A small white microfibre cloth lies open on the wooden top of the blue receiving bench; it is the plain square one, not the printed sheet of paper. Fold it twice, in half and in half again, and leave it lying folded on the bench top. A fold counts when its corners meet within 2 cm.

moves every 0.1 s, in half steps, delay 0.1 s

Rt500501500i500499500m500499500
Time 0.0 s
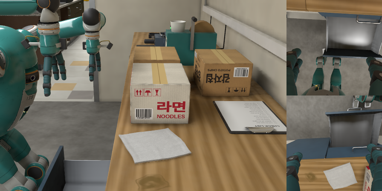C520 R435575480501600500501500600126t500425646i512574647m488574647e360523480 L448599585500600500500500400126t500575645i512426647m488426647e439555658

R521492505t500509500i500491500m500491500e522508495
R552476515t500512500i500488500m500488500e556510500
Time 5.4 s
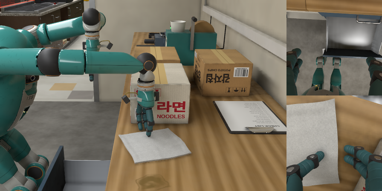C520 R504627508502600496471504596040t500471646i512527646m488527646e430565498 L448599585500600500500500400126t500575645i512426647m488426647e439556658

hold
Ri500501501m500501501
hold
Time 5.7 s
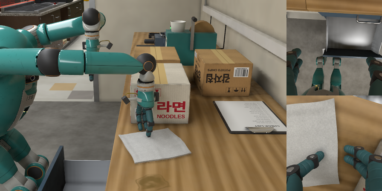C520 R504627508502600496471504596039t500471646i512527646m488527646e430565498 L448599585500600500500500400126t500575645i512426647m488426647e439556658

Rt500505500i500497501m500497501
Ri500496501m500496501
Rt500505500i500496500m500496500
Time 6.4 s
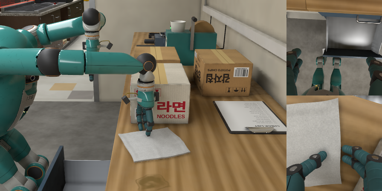C520 R504627508502600497471504596028t500477646i512522647m488522647e430565498 L448599585500600500500500400126t500575645i512426647m488426647e440556658

Rt500506500i500495500m500495500
Rt500506500i500495500m500495500
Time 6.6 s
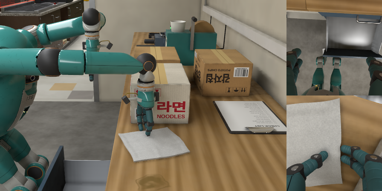C520 R504627508502600496471504596023t500480646i512520647m488519646e430565498 L448599585500600500500500400126t500575645i512426647m488426647e440556658

R500508500t500501500i500495500m500495500
Ri500495500m500495500
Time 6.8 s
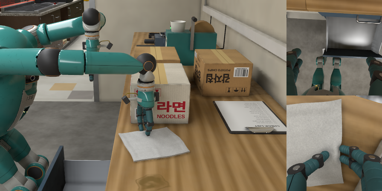C520 R504627507502600496471505596018t500482646i512517647m488517647e430565498 L448599585500600500500500400126t500575645i512426647m488426647e440556658

Ri500495500m500495500
Ri500495500m500495500
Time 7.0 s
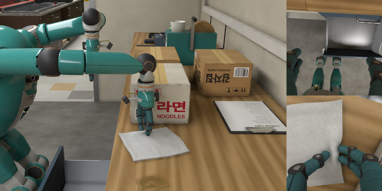C520 R504627508502600496471505596016t500482646i512515647m488515647e430565498 L448599585500600500500500400126t500575645i512426647m488426647e440556658

Ri500495500m500495500
Ri500495500m500495500
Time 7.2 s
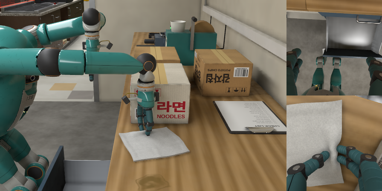C520 R504627508502600496471505596013t500482646i512512647m488512647e430565498 L448599585500600500500500400126t500575645i512426647m488426647e440556658

Ri500495500m500495500
Ri500495500m500495500
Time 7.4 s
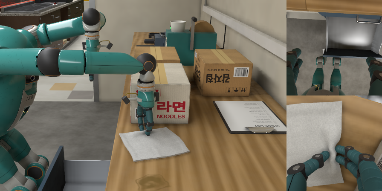C520 R504627508502600496471505596010t500482646i512509647m488508647e430565498 L448599585500600500500500400126t500575645i512426647m488426647e439556658

Ri500495500m500495500
Ri500494500m500494500
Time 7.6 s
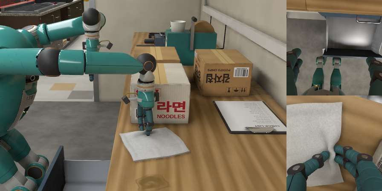C520 R504627508502600496471505596008t500481646i512506647m488506647e430565498 L448599585500600500500500400126t500575645i512426647m488426647e439556658

Ri500494500
Rt500512496i500492496m500492496
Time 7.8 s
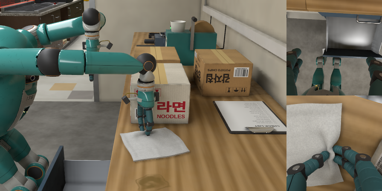C520 R504627508502600496471504596007t500481646i512505647m488504647e430565498 L448599585500600500500500400126t500575645i512426647m488426647e439556658

Rt500523490i500484491m500485491
Rt500531484i500478486m500480487
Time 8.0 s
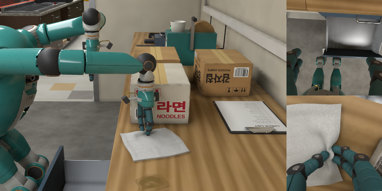C520 R504627508502600496471505596001t500483645i512502646m488500646e430565499 L448599585500600500500500400126t500575645i512426647m488426647e440556658

Ri500481489m500481489
Rt500527486
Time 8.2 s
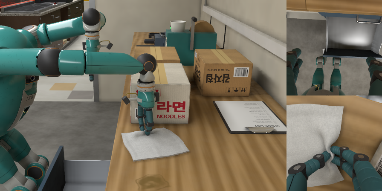C520 R504627508502600496471505596000t500485644i512500645m488500645e430565498 L448599585500600500500500400126t500575645i512426647m488426647e440556658

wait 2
R502486492505500503500
R507466479509498504500
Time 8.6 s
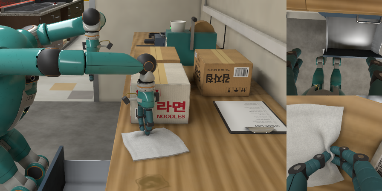C520 R504627507501600496471504596000t500485644i512500645m488500645e430565499 L448599585500600500500500400126t500575645i512426647m488426647e440556658

R513462466510496501500
R515470456509496496500
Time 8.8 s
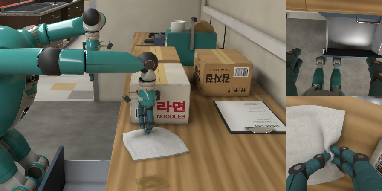C520 R505623505500600500470500595000t500485644i512500645m488500645e431564500 L448599585500600500500500400126t500575645i512426647m488426647e439556658

R517484451504496491500
R517496451501496488500
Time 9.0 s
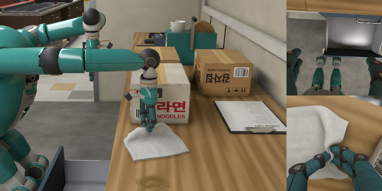C520 R506621501501600503469498595000t500485644i512500645m488500645e431564501 L448599585500600500500500400126t500575645i512426647m488426647e439556658

R515502448498494485500
R516502446496494483500
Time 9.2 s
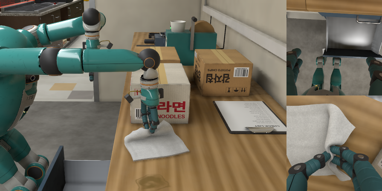C520 R509620494507600503467499594000t500485644i512500645m488500645e430565499 L448599585500600500500500400126t500575645i512426647m488426647e439556658

R518502447496496483500
R517504451498496485500
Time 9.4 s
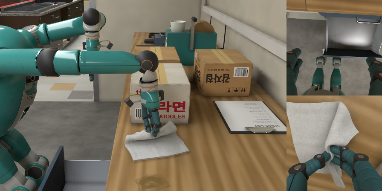C520 R511620488514599502465503593000t500485644i512500645m488500645e429565496 L448599585500600500500500400126t500575645i512426647m488426647e439556658

R510502469498496491500
hold
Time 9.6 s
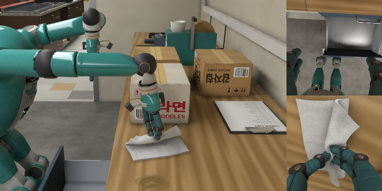C520 R512621483518598501464505593000t500485644i512500645m488500645e428566496 L448599585500600500500500400126t500575645i512426647m488426647e439556658

hold
hold
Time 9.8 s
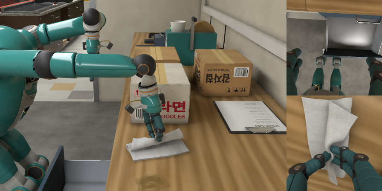C520 R512621483519598501463506593000t500485644i512500645m488500645e428566495 L448599585500600500500500400126t500575645i512426647m488426647e439556658

R501502488499506496500
R504502476500508494500
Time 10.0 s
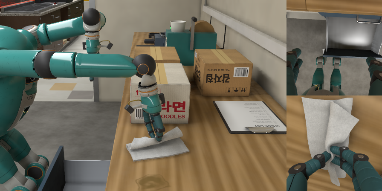C520 R513621483519598501464506593000t500485644i512500645m488500645e427566495 L448599585500600500500500400126t500575645i512426647m488426647e440556658

R501500482501506496500
R501500496
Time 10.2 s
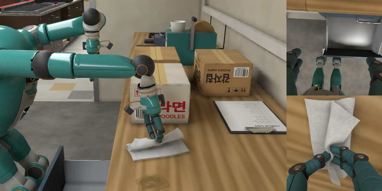C520 R513621480521598500466507594000t500485644i512500645m488500645e427566494 L448599585500600500500500400126t500575645i512426647m488426647e439556658

hold
hold
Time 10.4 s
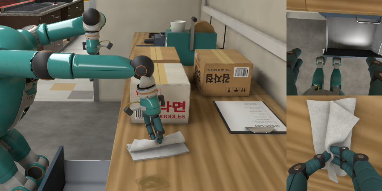C520 R513621480522598500467507594000t500485644i512500645m488500645e427566494 L448599585500600500500500400126t500575645i512426647m488426647e439556658

hold
Rt500524488i500484491m500484491
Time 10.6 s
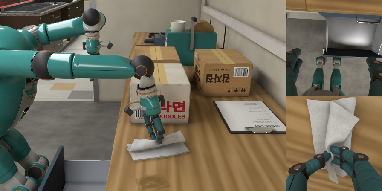C520 R513621480522598500467507594000t500485644i512500645m488500645e427566494 L448599585500600500500500400126t500575645i512426647m488426647e439556658

Rt500511494i500500497m500500497
Rt500491500i500521501m500521501
Rt500481501i500526501m500526501
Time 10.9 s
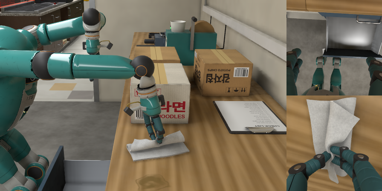C520 R513621480522598500467507594000t500485644i512501645m488501645e427566494 L448599585500600500500500400126t500575645i512426647m488426647e439556658

Rt500477502i500528502m500528502
Rt500486501i500520501m500520501
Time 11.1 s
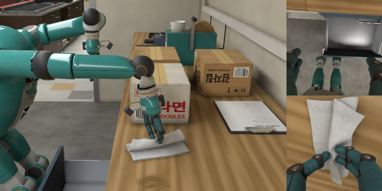C520 R513621480522598500467507594019t500479644i512515646m488515646e427566494 L448599585500600500500500400126t500575645i512426647m488426647e439556658

Rt500495500i500510500m500510500
Ri500504500
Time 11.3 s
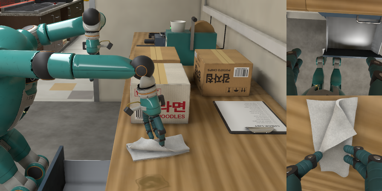C520 R513621480522598500467507594046t500466645i512529647m488529647e427566494 L448599585500600500500500400126t500575645i512426647m488426647e439556658

hold
hold
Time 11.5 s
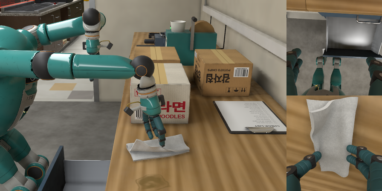C520 R513621480522598500467507594051t500465645i512533646m488533646e427566494 L448599585500600500500500400126t500575645i512426647m488426647e439556658

R500500498
R501496496498500500500
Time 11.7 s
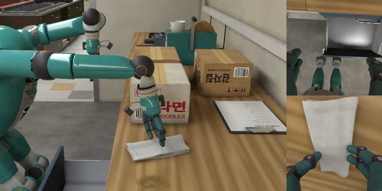C520 R513621480522598500467507594051t500465645i512533646m488533646e427566494 L448599585500600500500500400126t500575645i512426647m488426647e439556658

R501496494499500498500
R502496492499500498500
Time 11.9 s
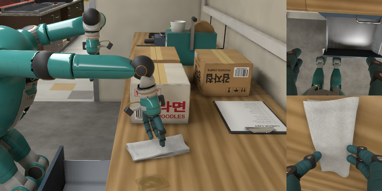C520 R513620479522598500467507594051t500465645i512533646m488533646e427566494 L448599585500600500500500400126t500575645i512426647m488426647e439556658

R502498490499500498500
R504500491499500498500
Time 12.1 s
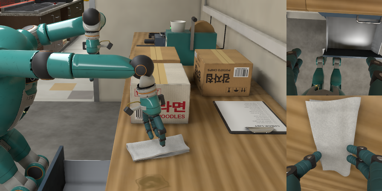C520 R513620478523597499467508594051t500465645i512533646m488533646e427566494 L448599585500600500500500400126t500575645i512426647m488426647e439556658

R502500490499500498500
R502500490499500498500
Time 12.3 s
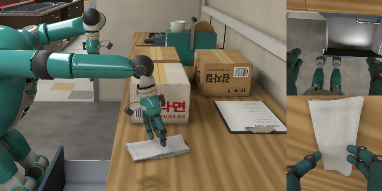C520 R514620477524597499467509594051t500465645i512533646m488533646e427566494 L448599585500600500500500400126t500575645i512426647m488426647e439556658

R503498488499500496500
R503500488497500495500
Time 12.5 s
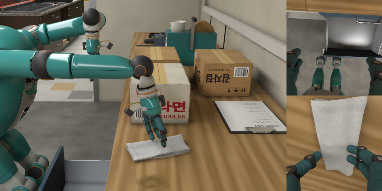C520 R514620476525597498468510594051t500465645i512533646m488533646e427566493 L448599585500600500500500400126t500575645i512426647m488426647e439556658

R503500486497500495500
R503498486497500495500
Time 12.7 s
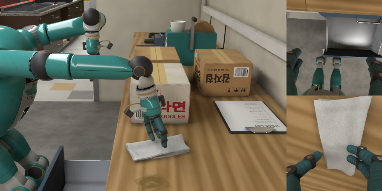C520 R514620475526596497468511594051t500465645i512533646m488533646e426566492 L448599585500600500500500400126t500575645i512426647m488426647e439556658

R503498488
hold
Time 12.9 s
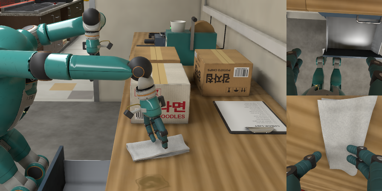C520 R515620474528596497468513594051t500465645i512533646m488533646e425566492 L448599585500600500500500400126t500575645i512426647m488426647e439556658

hold
R502500500
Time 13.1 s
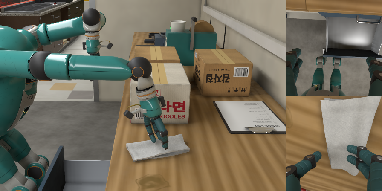C520 R515619473528596496468513594051t500465645i512533646m488533646e426566492 L448599585500600500500500400126t500575645i512426647m488426647e439556658

hold
hold
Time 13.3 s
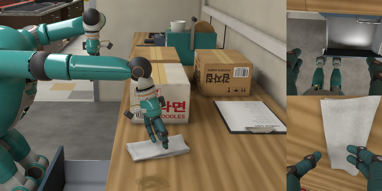C520 R515620473528596496468513594051t500465645i512533646m488533646e426566492 L448599585500600500500500400126t500575645i512426647m488426647e439556658

R485484500495472505500
R473472501492442508500
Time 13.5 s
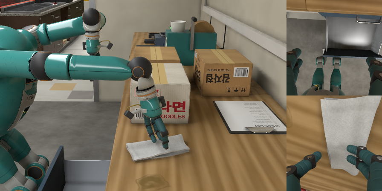C520 R515619473528596496466513593051t500465645i512533646m488533646e425566492 L448599585500600500500500400126t500575645i512426647m488426647e440556658

R469476500489432510500
R471490501489430512500
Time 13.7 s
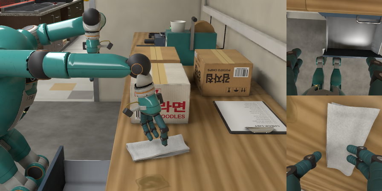C520 R511616473525597499443515581051t500465645i512533646m488533646e424564490 L448599585500600500500500400126t500575645i512426647m488426647e439556658

R473498499491430512500
R475498500491430512500
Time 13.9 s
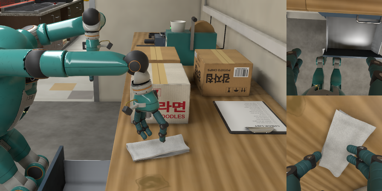C520 R508615473521598501424516563051t500465645i512533646m488533646e423564490 L448599585500600500500500400126t500575645i512426647m488426647e440556658

R475498500489432512500
R477498502489430510500
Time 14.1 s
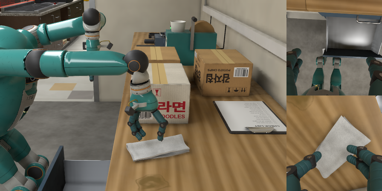C520 R505615473517599502410514541051t500465645i512533646m488533646e423564490 L448599585500600500500500400126t500575645i512426647m488426647e440556658

R481498501489432510500
R484500500489432512500
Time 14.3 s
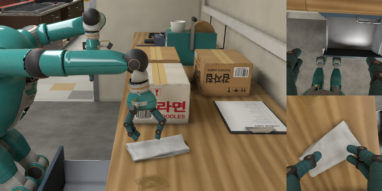C520 R503615473513599502402512515051t500465645i512533646m488533646e423563490 L448599585500600500500500400126t500575645i512426647m488426647e439556658

R485500500489430512500
R487500501491436510500
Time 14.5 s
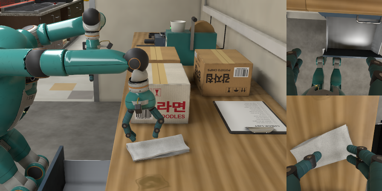C520 R501615473508600500401508490051t500465645i512533646m488533646e424563491 L448599585500600500500500400126t500575645i512426647m488426647e440556658

R491498502494460507500
R498500501497484503500
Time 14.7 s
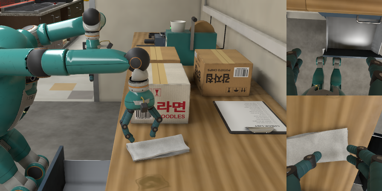C520 R500615473505600499405504468051t500465645i512533646m488533646e424563491 L448599585500600500500500400126t500575645i512426647m488426647e440556658

R500500500
hold
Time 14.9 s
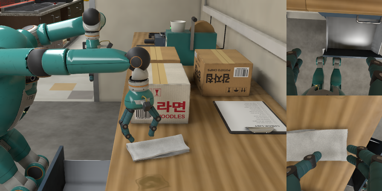C520 R500615474504600498406503465051t500465645i512533646m488533646e425563492 L448599585500600500500500400126t500575645i512426647m488426647e440556658

R499502498
R489516495502502499500
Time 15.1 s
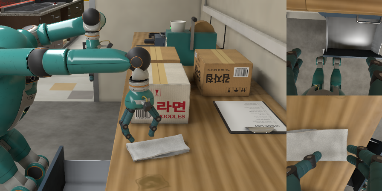C520 R500615473504600498406503465051t500465645i512533646m488533646e425563491 L448599585500600500500500400126t500575645i512426647m488426647e439556658

R479532493505502497500
R473540491507502496500
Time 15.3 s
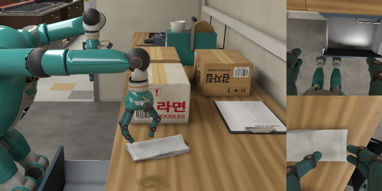C520 R499616473504600499406504466051t500465645i512533646m488533646e423564490 L448599585500600500500500400126t500575645i512426647m488426647e440556658

R475538492e466504463
R485532494504500499500
